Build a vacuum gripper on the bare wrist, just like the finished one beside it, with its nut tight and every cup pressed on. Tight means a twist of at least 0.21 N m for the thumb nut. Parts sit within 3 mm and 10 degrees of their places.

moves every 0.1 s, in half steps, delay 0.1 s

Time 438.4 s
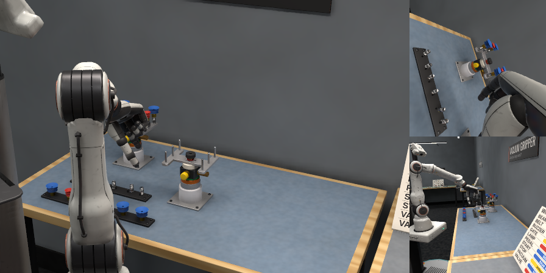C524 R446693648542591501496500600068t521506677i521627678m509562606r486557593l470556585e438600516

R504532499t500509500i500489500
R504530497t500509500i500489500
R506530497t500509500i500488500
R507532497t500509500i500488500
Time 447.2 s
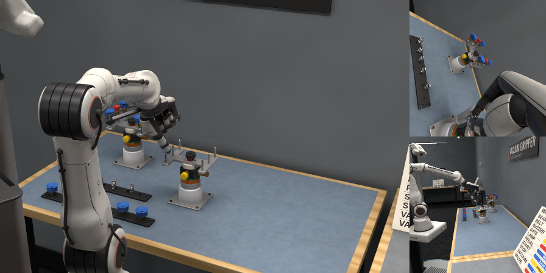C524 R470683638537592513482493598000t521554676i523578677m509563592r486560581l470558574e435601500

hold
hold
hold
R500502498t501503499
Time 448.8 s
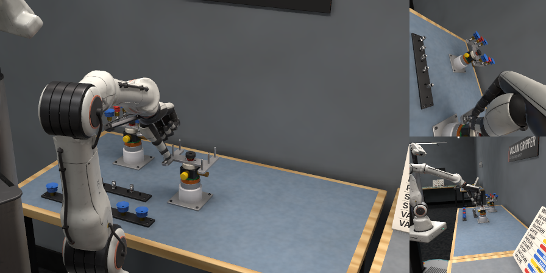C524 R469687638537592514482492598000t520554677i523577679m509563606r486557593l469556584e435601501

Rm500499495r500501496l501501497
Rl501500498
Ri500495498m500500497r500500498
R512518500i500496499l501500499
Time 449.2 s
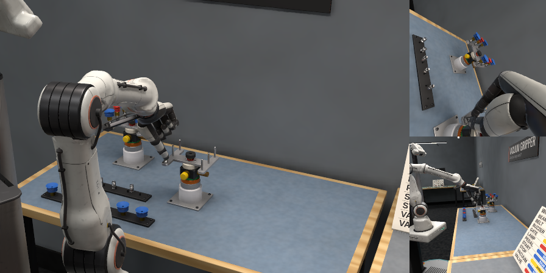C524 R468687638537592514482492598000t522555677i524574678m509562601r486558590l469556581e435601500

hold
hold
Rt499504499
hold
hold
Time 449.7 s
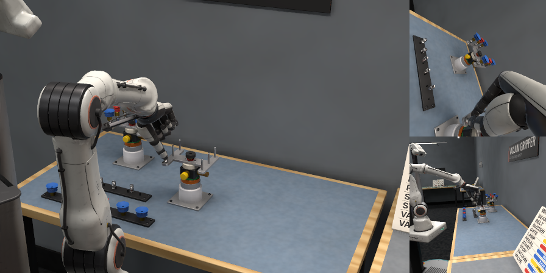C524 R467687638536592514482492598000t522556677i524574678m509563601r486557589l469556580e435601500

hold
hold
hold
hold
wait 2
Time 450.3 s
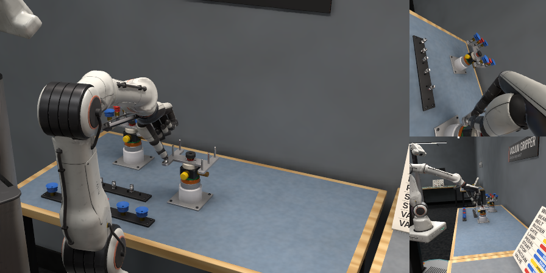C524 R467687638536592514482492598000t522556677i524574678m509563601r486557589l469556580e435601500

hold
R518514501
R518510501t499502499i500500499m500499501r500500501l501500501
R516506501t499496500i499508500m500499504r500500504l501499503
R516502501t499500500i499504500m500499504r500500504l501499504
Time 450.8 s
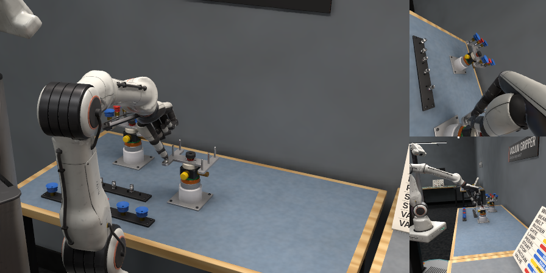C524 R468686638536592514482492598000t522555677i524574678m509562602r486557590l469556581e435601500

R516490499t499495500i498508500
R510478500t499491500i498510500m500500501
R504468499t499489500i498511500
R500464498t500492500
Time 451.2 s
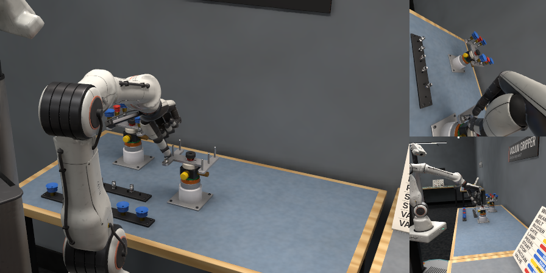C524 R470684638537592513482493598004t521548677i522585678m509562605r486557593l470555585e435601500

R500470498
R500478500
hold
R500496498
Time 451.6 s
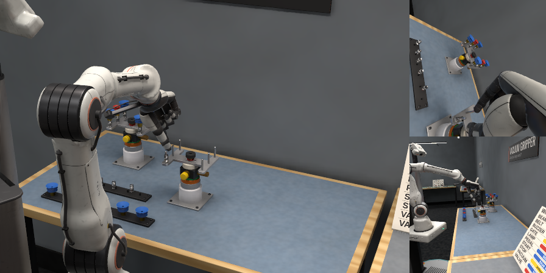C524 R470678639537592513482493598012t521542677i521590678m509562606r486557593l470555585e435601499

hold
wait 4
R502502498
hold
hold
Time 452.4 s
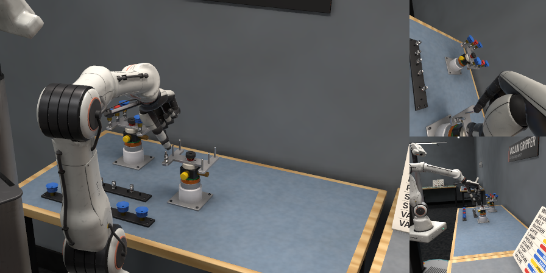C524 R469678638537592513482493598012t521542677i521590678m509562606r486557593l470555585e435601499

hold
R483496505498502502500
R462496515497504505500
R440496528495506505500
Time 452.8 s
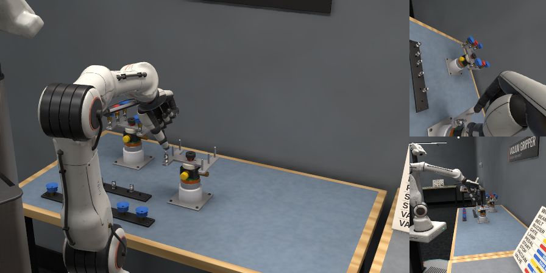C524 R465678640536593511484494598012t521542677i521590678m509562606r486557593l470555585e436601500

R425498536493508505500
R420506539491510508500
R425518536491510508500
R444544529495508507500
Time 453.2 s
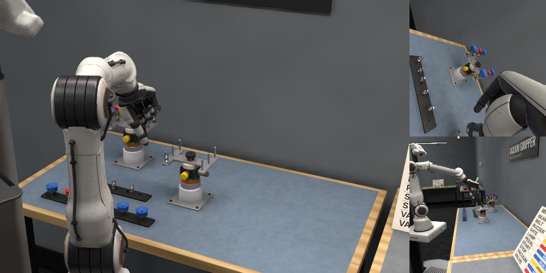C524 R449680648532595503491500600013t521542677i521590678m509562606r486557593l470555585e438600511

R461568522499504506500
R476584511501502506500
R486588501501502506500
R493588497501502506500
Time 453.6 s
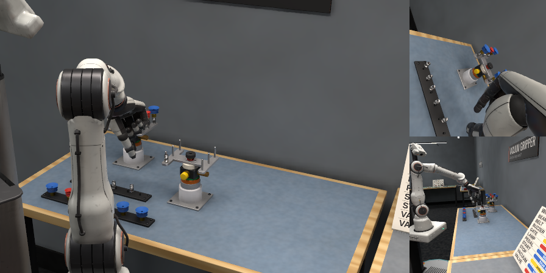C524 R442697651528596500495501600013t521542677i521590678m509562606r486557593l470555585e438600520

R497584496503502506500
R499570496503502504500
R499554494
R501546494
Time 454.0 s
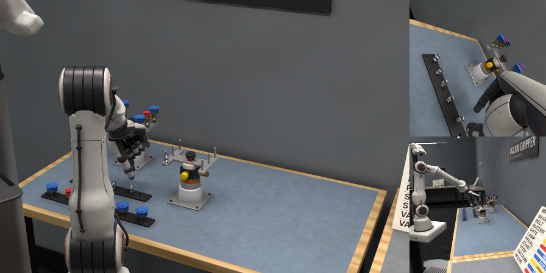C524 R441712651526597500496501600013t521542677i521590678m509562606r486557593l470555585e437601526

R501544496
R502534498
R500522498
R500510498
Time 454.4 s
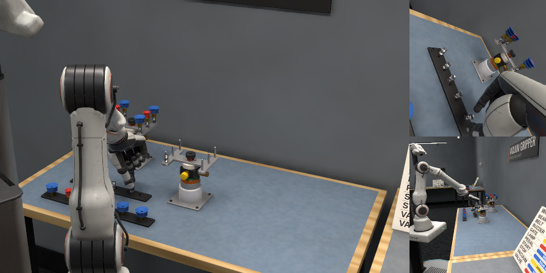C524 R441720651526597500496501600013t521542677i521590678m509562606r486557593l470555585e437601530

hold
hold
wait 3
R502498500
hold
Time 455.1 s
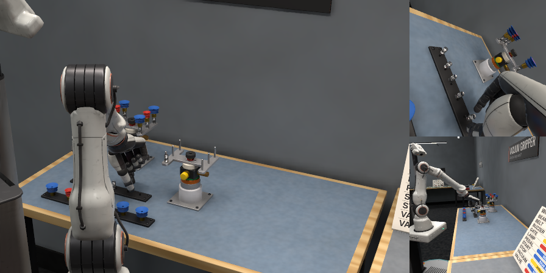C524 R441720651526597501496500600013t521542677i521590678m509562606r486557593l470555585e437601530

hold
hold
R502504500
R502508500
R502510502
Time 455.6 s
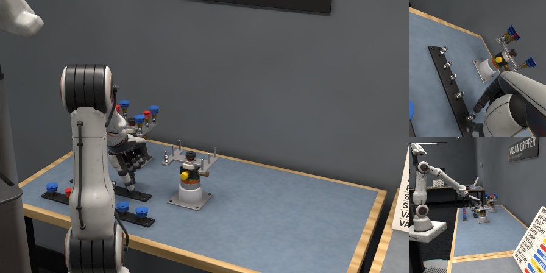C524 R441721651526597501496500600013t521542677i521590678m509562606r486557593l470555585e437601531

R500508502
R500504500
hold
hold
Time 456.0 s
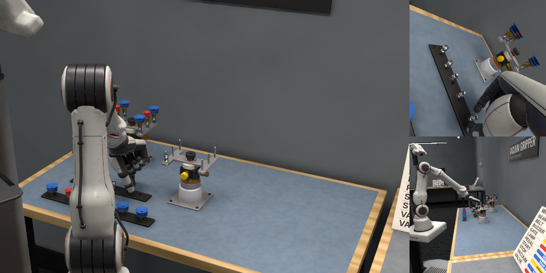C524 R441723652526597501496500600013t521542677i521590678m509562606r486557593l470555585e437602532

Rt500507500i501494500
hold
Rt500503500i500497500
Rt500504499i500496499m500500498r500500499l500500498
Rt500502500i500498500m499500500r500500501l500501500
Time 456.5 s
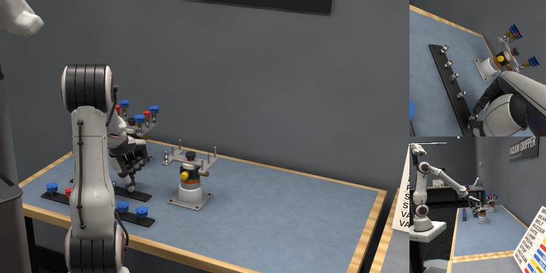C524 R441723652526597501496500600004t521548677i522585678m509562605r486557593l470555585e437602532

Rt500503499i501496499m500500499r500500499l500500499
Rt500502499m500500497r500500497l500501498
Rt500499500i500501500m500500501r500500501l500500501
Rr500500502
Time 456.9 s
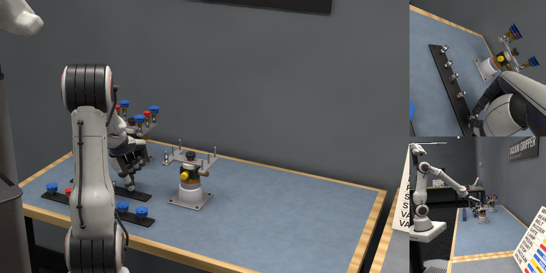C524 R441723652526597501496500600000t522550676i523582678m509562604r486557592l470556583e437602532

hold
hold
Rt500501500
Rt500502500i500499500
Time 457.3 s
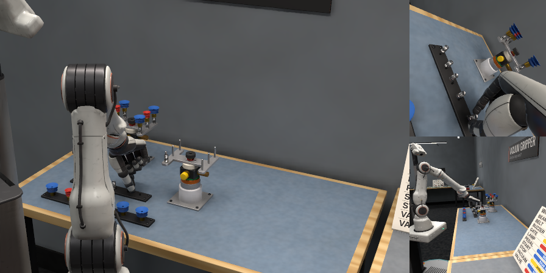C524 R441723652526597501496500600002t521549677i523583678m509562606r486557594l470556585e437602532

Rt500503499i500497499m500500497r500500497l500500497
Rt500502500i500499500m500500499r500500499l500500499
Rt500503499i500498499m500500498r500500498l500500498
Rm500500497r500500497l501500498
